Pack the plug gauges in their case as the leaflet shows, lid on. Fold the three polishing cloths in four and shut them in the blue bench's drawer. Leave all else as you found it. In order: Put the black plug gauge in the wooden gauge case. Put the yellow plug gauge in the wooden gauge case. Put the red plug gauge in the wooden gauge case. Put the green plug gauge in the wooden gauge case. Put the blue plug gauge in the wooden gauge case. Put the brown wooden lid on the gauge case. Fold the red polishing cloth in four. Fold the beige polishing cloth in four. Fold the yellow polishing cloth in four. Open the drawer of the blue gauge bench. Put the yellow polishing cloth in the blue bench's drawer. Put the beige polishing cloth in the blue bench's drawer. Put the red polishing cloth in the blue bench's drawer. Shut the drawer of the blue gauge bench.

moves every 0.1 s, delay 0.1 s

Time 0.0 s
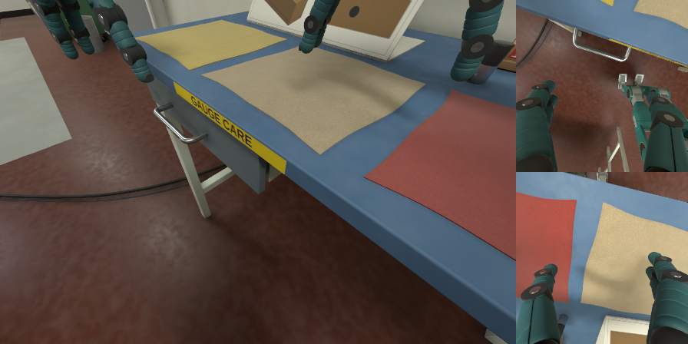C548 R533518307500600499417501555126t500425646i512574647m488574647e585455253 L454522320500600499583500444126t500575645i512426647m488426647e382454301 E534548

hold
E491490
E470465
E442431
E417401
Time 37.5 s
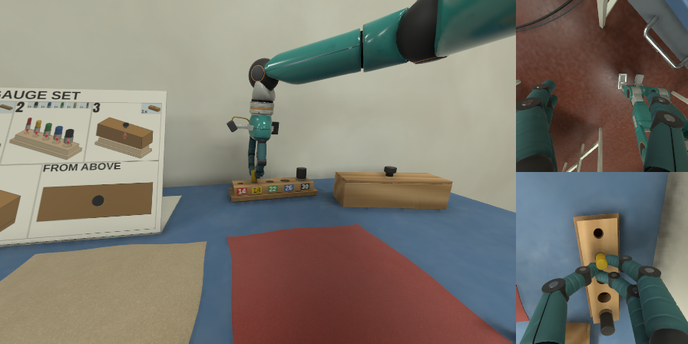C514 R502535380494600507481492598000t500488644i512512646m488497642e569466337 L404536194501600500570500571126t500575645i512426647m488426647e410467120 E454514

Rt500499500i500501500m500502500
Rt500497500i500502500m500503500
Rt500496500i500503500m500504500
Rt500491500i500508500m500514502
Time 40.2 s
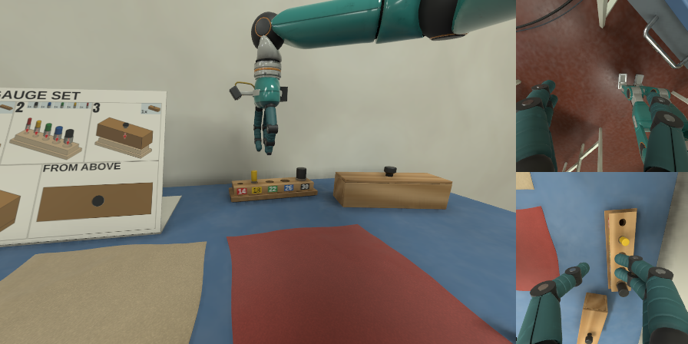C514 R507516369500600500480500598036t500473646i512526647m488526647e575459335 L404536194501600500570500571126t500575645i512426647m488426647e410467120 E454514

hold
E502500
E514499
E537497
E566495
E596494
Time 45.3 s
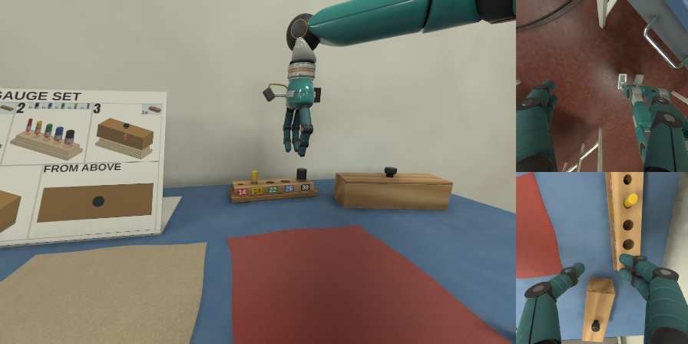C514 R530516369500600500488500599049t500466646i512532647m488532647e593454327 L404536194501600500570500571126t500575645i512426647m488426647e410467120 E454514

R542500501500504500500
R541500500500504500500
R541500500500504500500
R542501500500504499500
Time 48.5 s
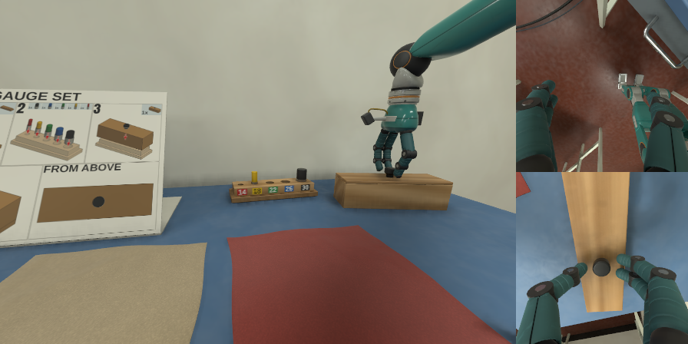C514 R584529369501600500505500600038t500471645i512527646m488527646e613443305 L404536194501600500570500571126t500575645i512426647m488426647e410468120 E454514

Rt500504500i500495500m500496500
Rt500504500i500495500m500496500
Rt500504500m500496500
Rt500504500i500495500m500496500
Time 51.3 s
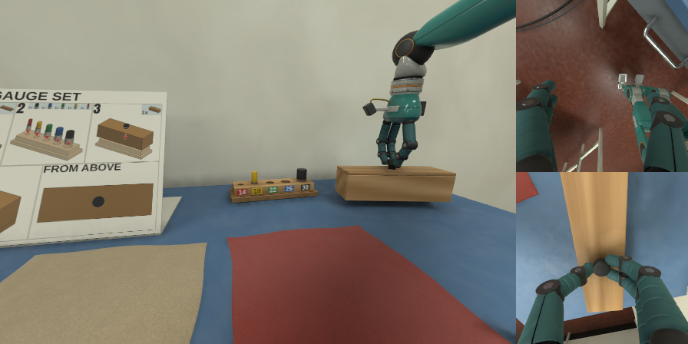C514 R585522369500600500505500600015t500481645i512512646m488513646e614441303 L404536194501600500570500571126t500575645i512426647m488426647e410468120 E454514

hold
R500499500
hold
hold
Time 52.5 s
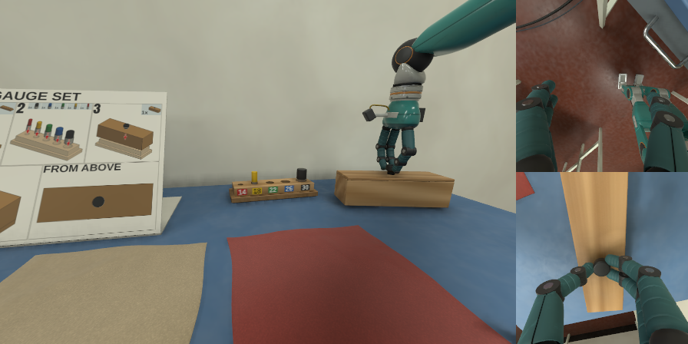C514 R584527369500600500505500600015t500481645i512512646m488513646e614442304 L404536194501600500570500571126t500575645i512426647m488426647e410468120 E454514

hold
R499500500
R499502500
R500503500
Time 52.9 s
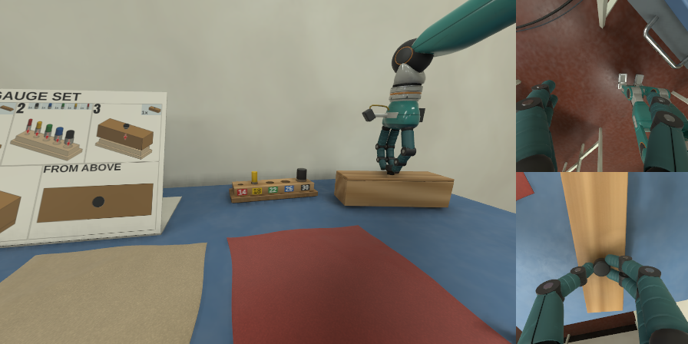C514 R584528369500600500505500600015t500481645i512512646m488513646e613442305 L404536194501600500570500571126t500575645i512426647m488426647e410468120 E454514

R500503500
R500504500
R500504499
R500499500
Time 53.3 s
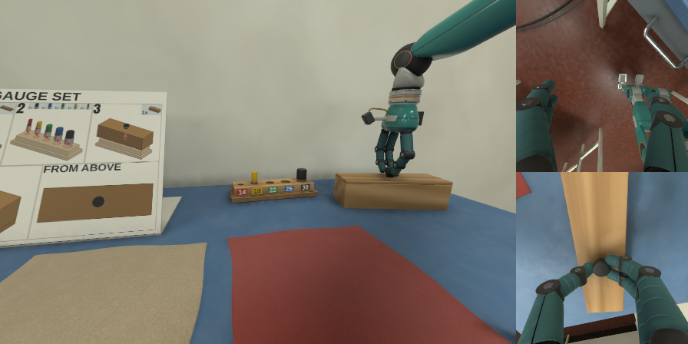C514 R584529369500600500505500600014t500481645i512512646m488513646e613443305 L404536194501600500570500571126t500575645i512426647m488426647e410468121 E454514

hold
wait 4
Rt500518492m500487495
R500500499t500509497i500492497m500494498
Rt500499500i500501500m500501500
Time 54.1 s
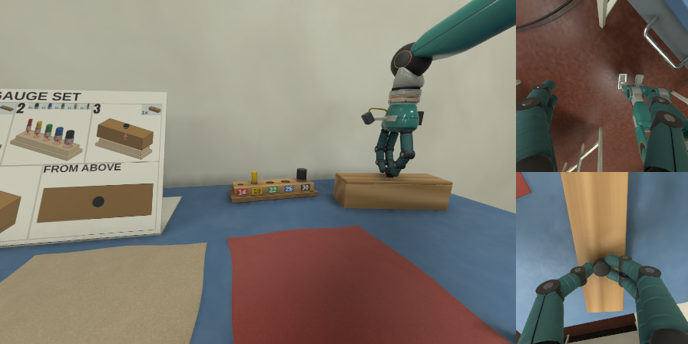C514 R584529369500600500505500600015t500481645i512512646m488513646e613443305 L404536194501600500570500571126t500575645i512426647m488426647e410468120 E454514

R500500499499500499500t500498500i500502500m500502500
Rt500497500i500503500m500503500
Rt500497500i500503500m500503500
Rt500492500i500513500m500511500
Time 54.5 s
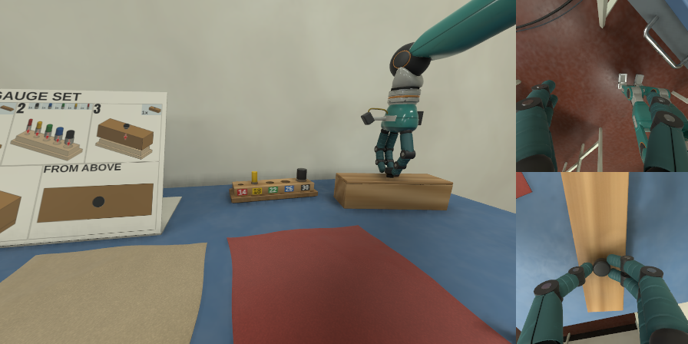C514 R584529369500600500505500600021t500478645i512516647m488516646e613443305 L404536194501600500570500571126t500575645i512426647m488426647e410468120 E454514

Rt500489500i500517500m500515500
Rt500492500i500513500
hold
hold
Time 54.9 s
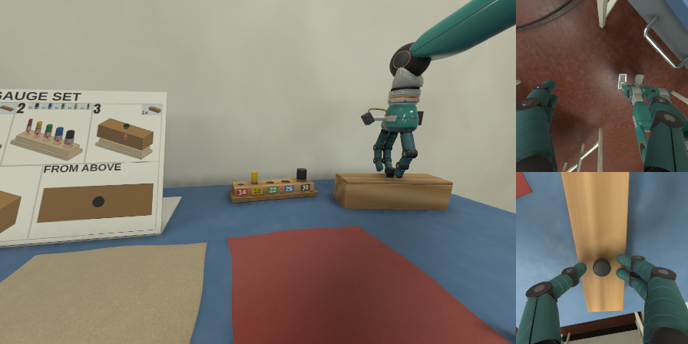C514 R584529369501600499505501600045t500468645i512530647m488530646e613443305 L404536194501600500570500571126t500575645i512426647m488426647e410468120 E454514

hold
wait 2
R501492500
R501483500
R500477500501499501500
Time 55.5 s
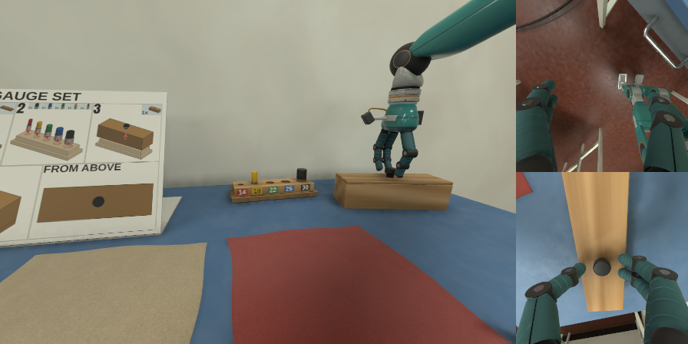C514 R584526369501600500505500600046t500468645i512531647m488531646e614442304 L404536194501600500570500571126t500575645i512426647m488426647e410468120 E454514

R499476499501498501500
R497482497500494500500
R494491494500489500500
R488496489500486500500
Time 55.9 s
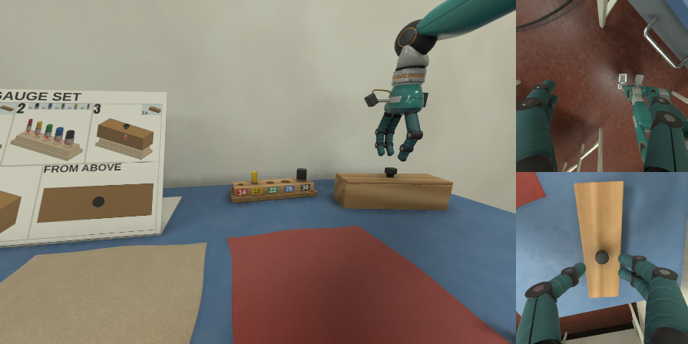C514 R583518368500600500499500600046t500468645i512531647m488531646e615440302 L404536194501600500570500571126t500575645i512426647m488426647e410468121 E454514

R483496484500485500500
R478496479500485500500
R473497474500486500500
R467498469500486500500
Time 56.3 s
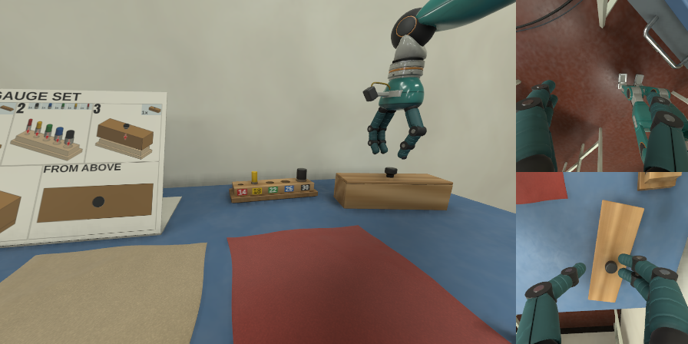C514 R575516360500600501477499597046t500468645i512531647m488531646e616439299 L404536194501600500570500571126t500575645i512426647m488426647e410468121 E454514

R464498465499486500500
R463499464499487500500e501503501
R465499466500488500500
R471500471500491500500
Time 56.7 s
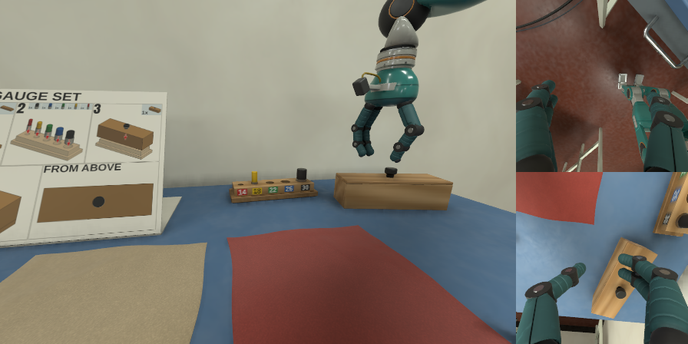C514 R560515345500600501457499590046t500468645i512531647m488531646e616439299 L404536194501600500570500571126t500575645i512426647m488426647e410468121 E454514

R478500479499494500500
R488500489499497501500
hold
hold
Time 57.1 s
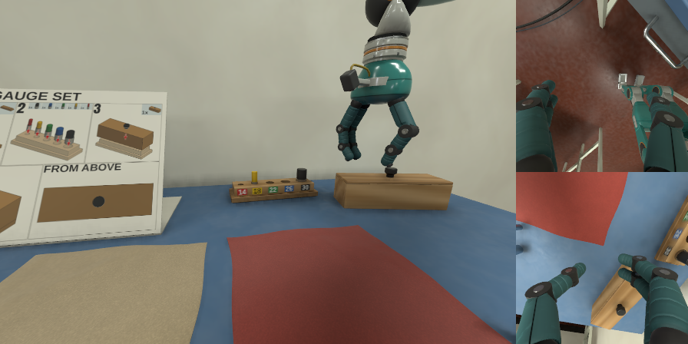C514 R552515338500600501450499587046t500468645i512531647m488531646e615439300 L404536194501600500570500571126t500575645i512426647m488426647e410468120 E454514

R500500500
hold
B497502497
B492507490
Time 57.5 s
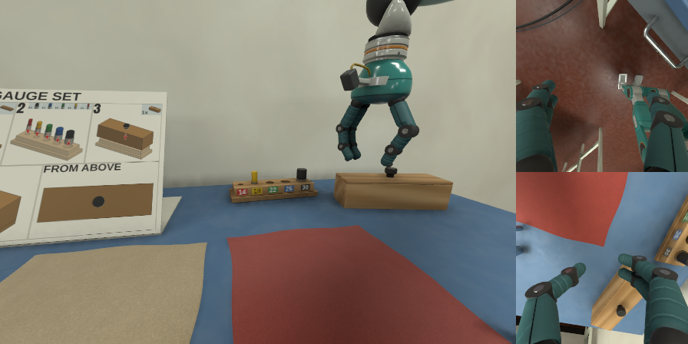C514 R552515338499600500450500587046t500468645i512531647m488531646e616439300 L404536194501600500570500571126t500575645i512426647m488426647e410468120 E454514

B486512483
B480517477
B474522471
B470526465
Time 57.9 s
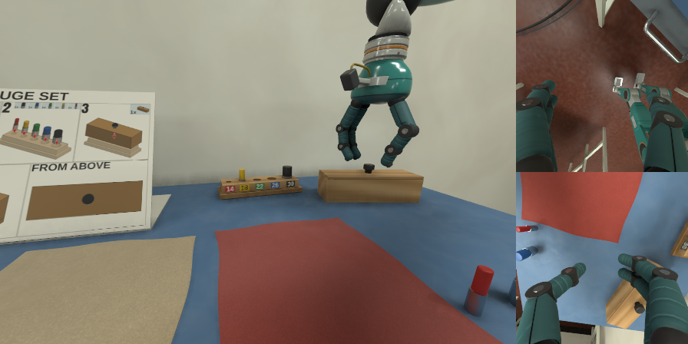C514 R552515338499600500451500587046t500468645i512531647m488531646e615439300 L404536194501600500570500571126t500575645i512426647m488426647e410468120 E454514

B466530460
B462533456
B460535453
B458537450
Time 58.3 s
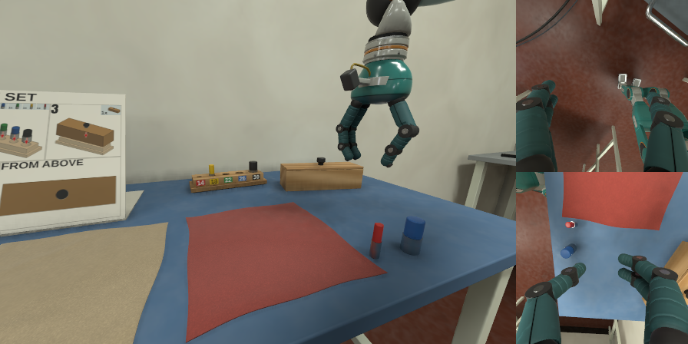C514 R552515338499600500451499587046t500468645i512531647m488531646e615439300 L404536194501600500570500571126t500575645i512426647m488426647e410468121 E454514

B457539448
B456539447
B456539448
B457538449
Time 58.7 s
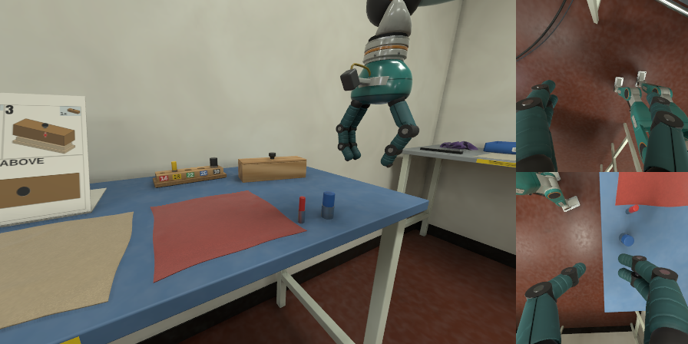C514 R552515338499600500450499587046t500468645i512531647m488531646e615439300 L404536194501600500570500571126t500575645i512426647m488426647e410468121 E454514

B459537451
B461534454
B465531458
R500501501 B468528462
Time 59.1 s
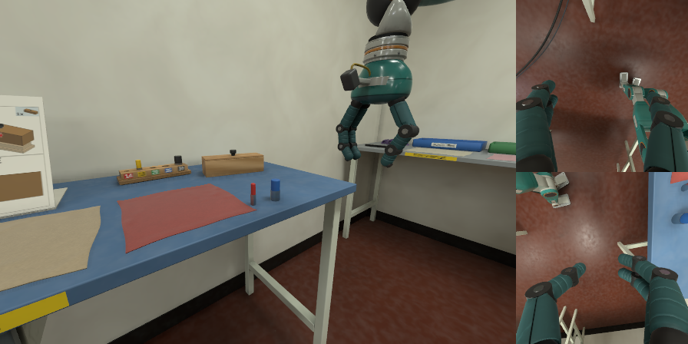C514 R552515338499600500450499587046t500468645i512531647m488531646e615440300 L404536194501600500570500571126t500575645i512426647m488426647e410468121 E454514

B472524468
B477519474
B483515479
B488510486
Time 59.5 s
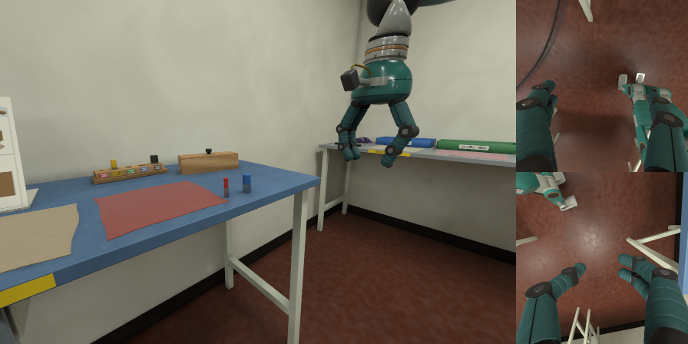C514 R552515338499600501450499587046t500468645i512531647m488531646e615440300 L404536194501600500570500571126t500575645i512426647m488426647e410468121 E454514

B494505493
hold
hold
hold
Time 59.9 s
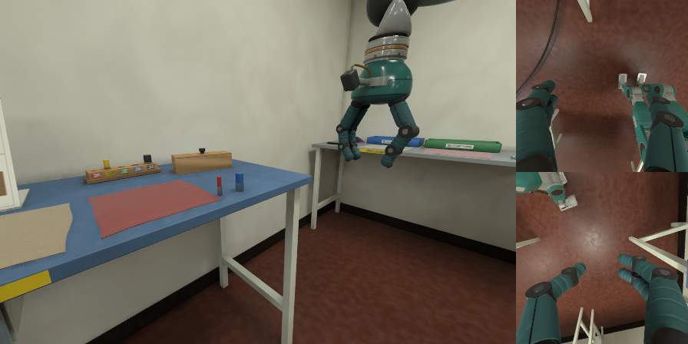C514 R552515338499600500450499587046t500468645i512531647m488531646e615439300 L404536194501600500570500571126t500575645i512426647m488426647e410468120 E454514

hold
hold
hold
hold
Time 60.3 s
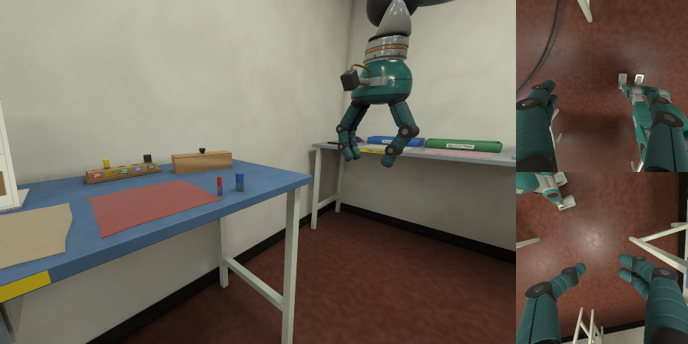C514 R552515338499600500450499587046t500468645i512531647m488531646e615439300 L404536194501600500570500571126t500575645i512426647m488426647e410468120 E454514

E503501
E518505
E545512
E578521
E609529
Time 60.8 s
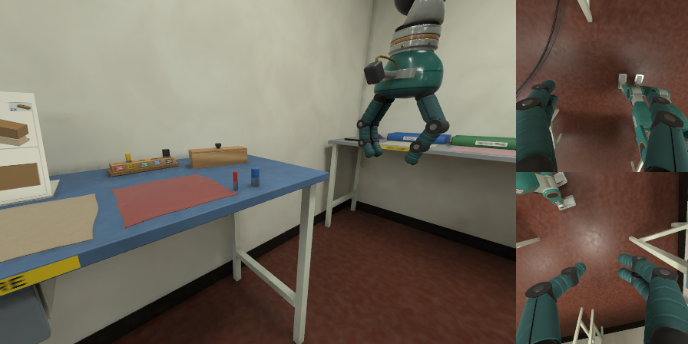C517 R569514329499600500465499594046t500468645i512531647m488531646e626438282 L401535210501600500580500560126t500575645i512426647m488426647e395467136 E463517

E632535
E644537
E644537
E631534
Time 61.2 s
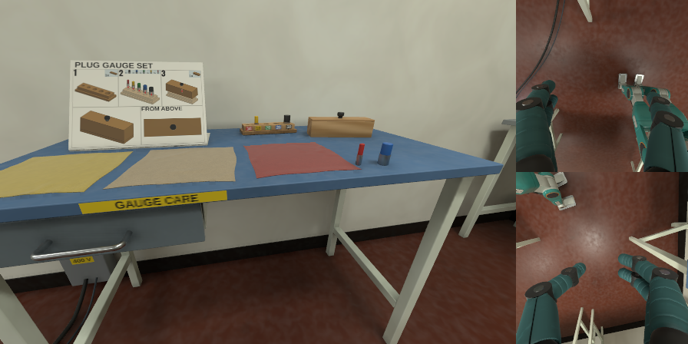C525 R615511275500600501523499597046t500468645i512531647m488531646e636435204 L409531270500600500600500505126t500575645i512426647m488426647e363463212 E497525

E607528
E574519
hold
hold
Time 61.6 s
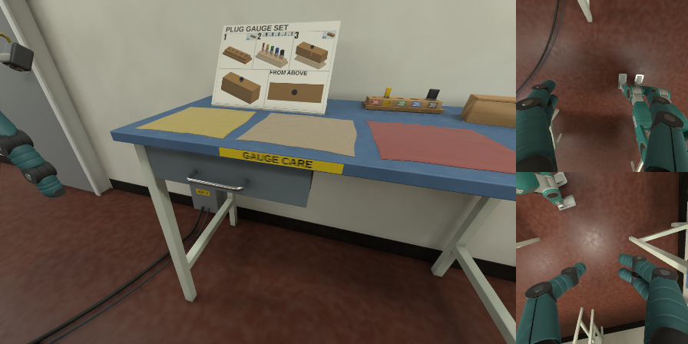C531 R625508229500600501557499582046t500468645i512531647m488531646e618432156 L432529302500600499594500467126t500575645i512426647m488426647e368460266 E519531

hold
hold
hold
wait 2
L507502497t500492500i500508500m500508500
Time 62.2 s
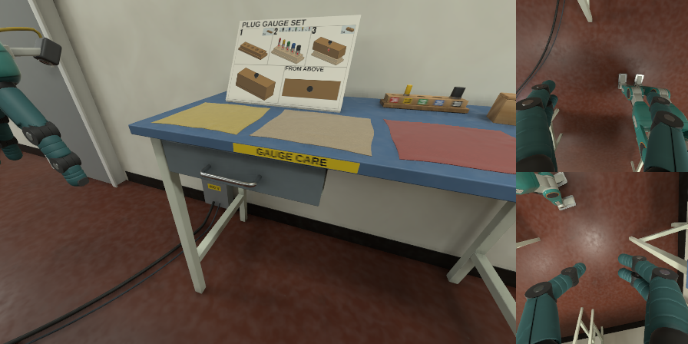C531 R625508227500600501559499581046t500468645i512531647m488531646e617432154 L434529304500600499594500465126t500575645i512426647m488426647e369460268 E520531

L514505495t500488500i500512500m500512500
L517506494t500489500i500511500m500511500
L515505495t500491500i500511500m500511500
L509503496t500493500i500511500m500511500
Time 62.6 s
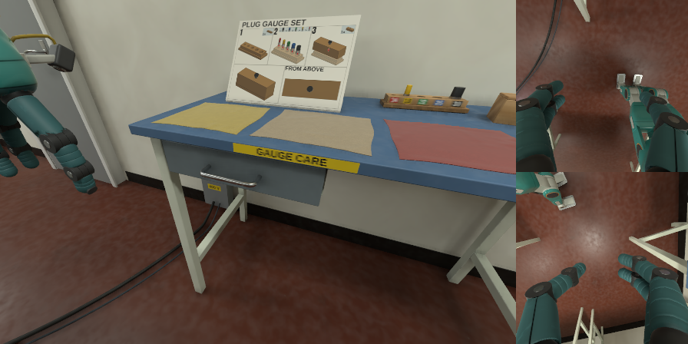C531 R625508227500600501559499581046t500468645i512531647m488531646e617432154 L440531301500600499594500465106t500562646i512439647m488439647e371470273 E520531

Lt500494500i500511500m500511500
Lt500494500i500511500m500511500
L500500500t500494500i500511500m500511500
Lt500493500i500511500m500511500
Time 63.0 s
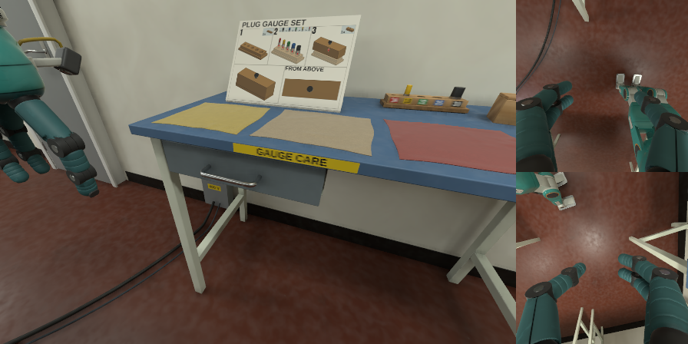C531 R625508227500600501559499581046t500468645i512531647m488531646e617432154 L441531301500600499594500465085t500555646i512453647m488453647e371471274 E520531

Lt500492500i500511500m500511500
L502501499499500499500t500491500i500512500m500512500
L506502497498501497500t500491500i500512500m500512500e499498500
L512503495497502494500t500491500i500505500m500505500
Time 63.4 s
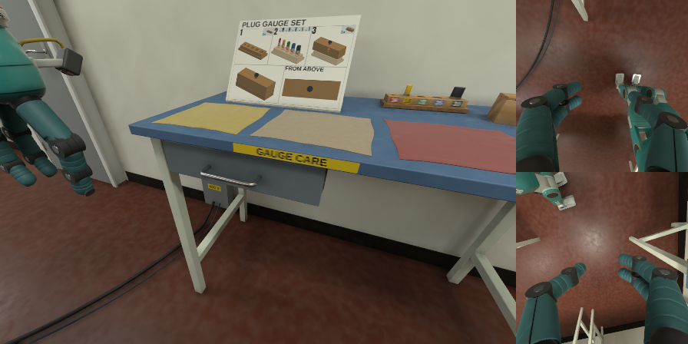C531 R625508227500600501559499581046t500468645i512531647m488531646e617432154 L442532300502600498594497465062t500545646i512466647m488466647e371471274 E520531

L517504492496502491500t500491500i500506500m500506500e499503499
L522504490494502488500t500489500e499504499
L527504488493502485500t500499499i500502499m500502499e501505500
L533503487492501482500t500491498i500509498m500509498e502507501
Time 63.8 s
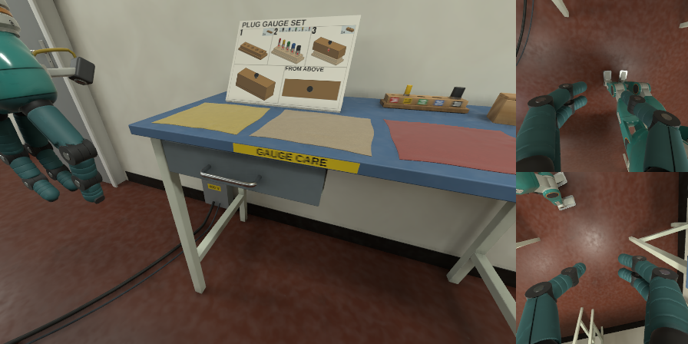C531 R625508227500600501559499581046t500468645i512531647m488531646e617432154 L452533296519598490590479463046t500535646i512471647m488471647e372473274 E520531

L536500485491501480500t500495500i500501500m500501500e501508500
L539496486491500478500t500490498i500505499m500505499e501509500
L542493488491498476500t500498501i500497501m500497501e501510500
L543489491491495474500e502509500
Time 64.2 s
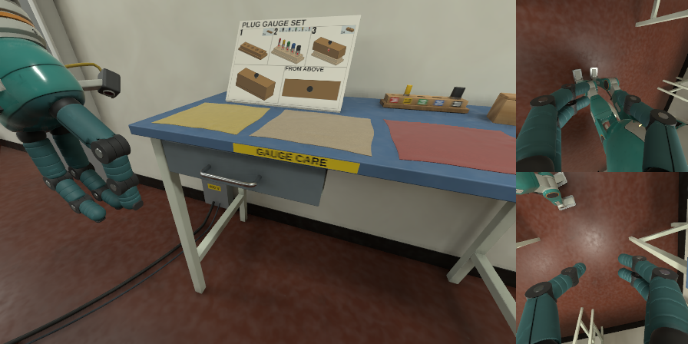C531 R625508227500600501559499581046t500468645i512531647m488531646e617432154 L470532290549584478578446468035t500527645i512475646m488475646e372477274 E520531

L543484496491493473500t500502501e501511499
L542481501491490473500e501513499
L539478508491487473500e502513499
L535478516492484474500e502513499
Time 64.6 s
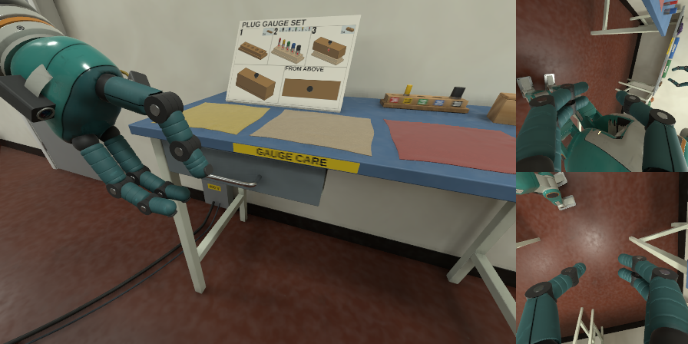C531 R625508227500600501559499581046t500468645i512531647m488531646e617432154 L489523290580555478553417487040t500529646i512472647m488472647e373482274 E520531

L529480525492480476500e502514498
L522484532492477478500e502515498
L515489537494475481500e503515498
L511493538496474484500e504518498
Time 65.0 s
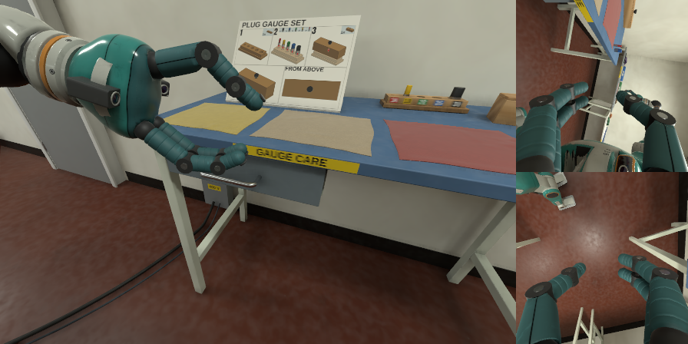C531 R625508227500600501559500581046t500468645i512531647m488531646e617432154 L499515304597524503524403510040t500529646i512472647m488472647e375488274 E520531

L507495538499474487500
L503501537499474490500e507520499
L497508536498474494500e508519500
L492515533497474498500e508518500
